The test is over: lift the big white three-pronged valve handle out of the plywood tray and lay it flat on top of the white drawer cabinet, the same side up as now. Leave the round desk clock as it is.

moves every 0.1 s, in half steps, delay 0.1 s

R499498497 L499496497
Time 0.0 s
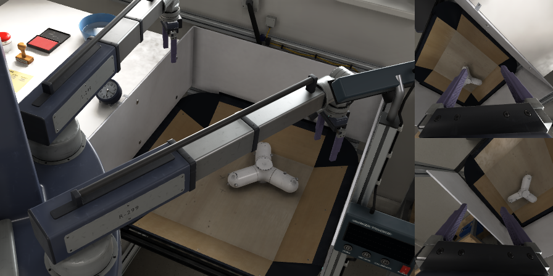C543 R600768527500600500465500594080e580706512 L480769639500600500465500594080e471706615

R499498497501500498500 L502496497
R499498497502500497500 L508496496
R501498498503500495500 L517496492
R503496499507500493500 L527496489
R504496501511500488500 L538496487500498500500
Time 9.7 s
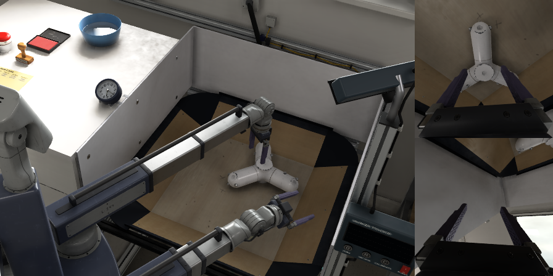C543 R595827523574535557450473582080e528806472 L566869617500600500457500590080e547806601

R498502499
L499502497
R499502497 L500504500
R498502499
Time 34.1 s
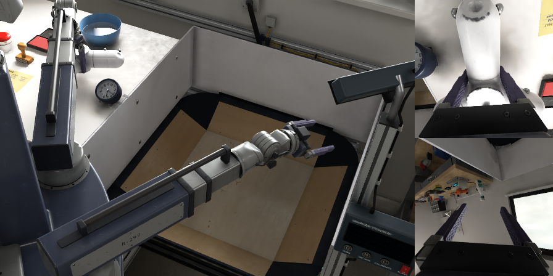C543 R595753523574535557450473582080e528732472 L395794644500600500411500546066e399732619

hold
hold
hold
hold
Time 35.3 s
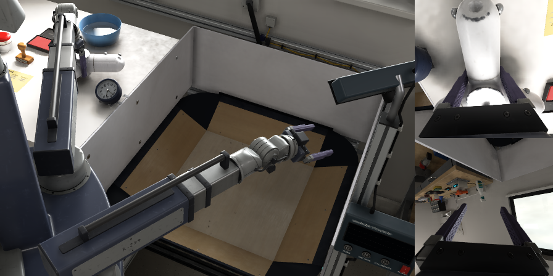C543 R594755523574535557450473582080e528734472 L394797644500600500411500546066e399734619

R502510497e500512500 L502506497e500512500
R502510497e498514499 L502508497e500514500
R501508498e498512499 L501506498e500512500
R499508497e498512499 L501506498e499512502
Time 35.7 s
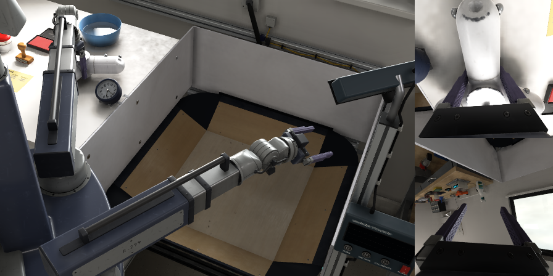C543 R595757523574535557450473582080e528736472 L395799644500600500411500546066e399736619

R499508497e498510499 L501506498e499510502
R499508497e498510499 L501506498e500510500
R501506498e500508500 L501504498e499508502
R501504498e500506500 Le499504502
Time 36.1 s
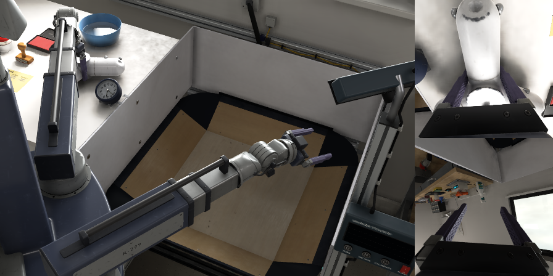C543 R594759523574535557450473582080e528738472 L395800644500600500411500546066e398738619

R501498498e500498500 L501494498
Re500498500
hold
hold
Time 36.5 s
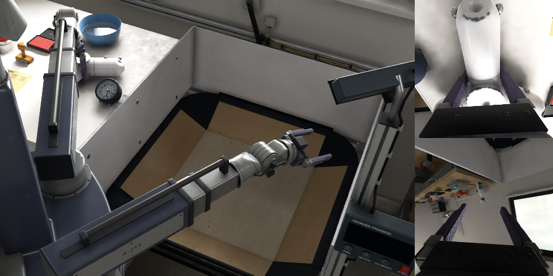C543 R594759524574535557450473582080e528737472 L395800644500600500411500546066e399737619

hold
L501498498500500500515
L501498498
hold
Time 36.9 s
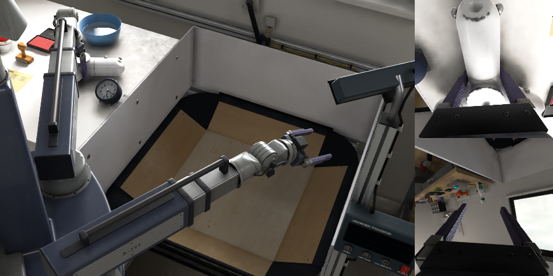C543 R594759523574535557450473582080e528737472 L395800644500600500411500546066e399737619

R501498498
hold
hold
hold
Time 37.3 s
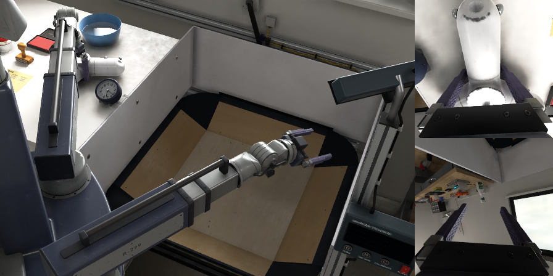C543 R594759523574535557450473582080e528737472 L395800644500600500411500546080e399737619

hold
hold
hold
R501492498e500494500 L501490498e500494500
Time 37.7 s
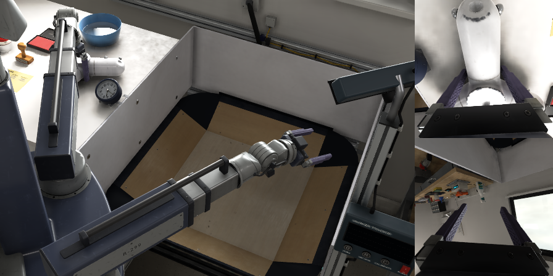C543 R594759523574535557450473582080e528737472 L395800644500600500411500546080e399737619

R501482498e500482500 L501480498e500482500
R501468498e500468500 L501466498e500468500
R502454497e498460499 L501452498e500460500
R502442497e498452499 L501440498e500452500
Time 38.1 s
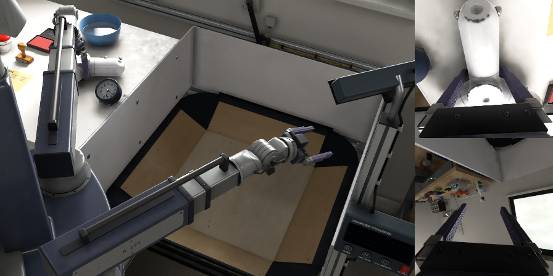C543 R594755523574535557450473582080e528732472 L395796644500600500411500546080e399732619

R501438496e497450498 L501434498e500450500
R499440497e497452498 L501434498e501452498
R501442498e498452499 L501434498e501452498
R501444498e500452500 L501436498e501452498
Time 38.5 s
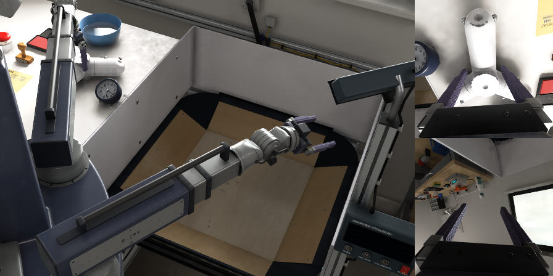C543 R594744523575533558449472582080e528722472 L395786644500600500411500546080e399722619

R501444498e500452500 L501434498e499452497
R501446498e500452500 L501436498e499452497
R501446498e500452500 L501434496e499452497
R502444497e500452500 L501434496e499452497
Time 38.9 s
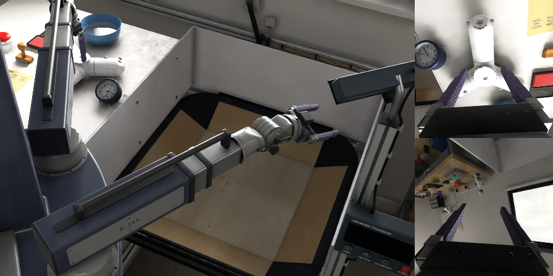C543 R594734523575533558449472582080e528712472 L395776644500600500411500546080e399712619

R502446497e500452500 L501436498e501452498
R502446497e500452500 L501436498e500452500
R501444498e500452500 L501434498e500452500
R501448498e500452500 L501438498e501452498
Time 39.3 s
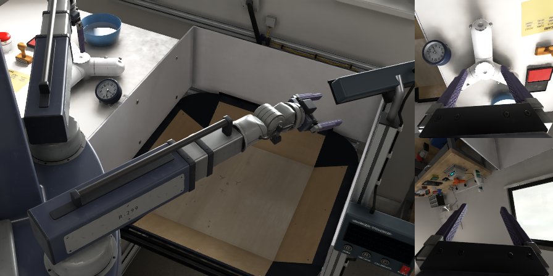C543 R594724523575533558449472582080e528702472 L395766644500600500411500546080e399702619

R501456498e502452501 L501446498e500452500
R502470497e502462501 L501460498e500462500
R502484497 L502480497
hold
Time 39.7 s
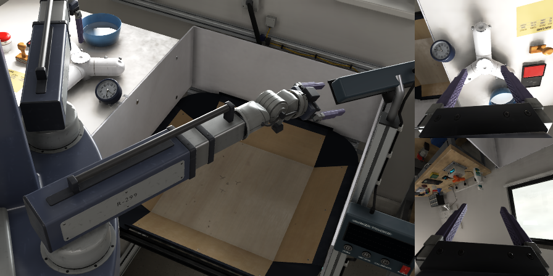C543 R594716523574535557450473582080e528695472 L395758644500600500411500546080e399695619

hold
hold
hold
hold
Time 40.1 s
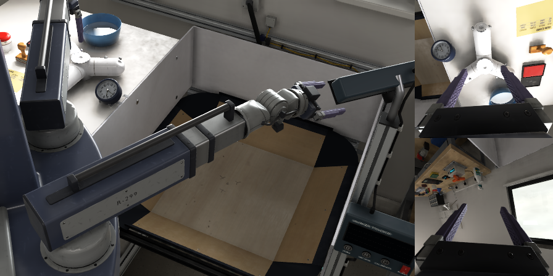C543 R595716523574534557449473582080e528695472 L395758644500600500411500546080e399695619

hold
hold
hold
hold
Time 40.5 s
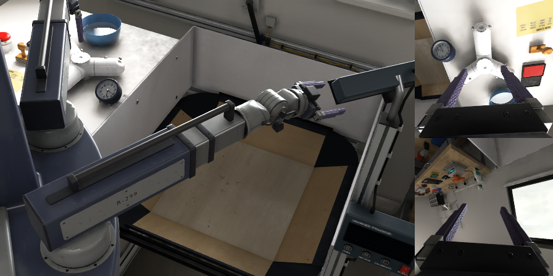C543 R595716523574534557450473582080e528695472 L395758644500600500411500546080e399695619

hold
hold
hold
hold
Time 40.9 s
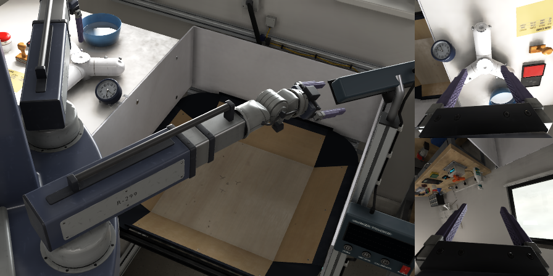C543 R595716523574534557449473582080e528695472 L395758644500600500411500546080e399695619

hold
hold
hold
hold
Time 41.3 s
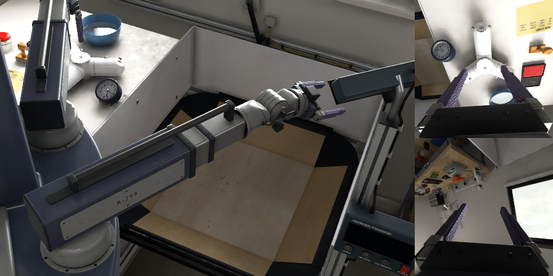C543 R595716523574534557449473582080e528695472 L395758644500600500411500546080e399695619

done
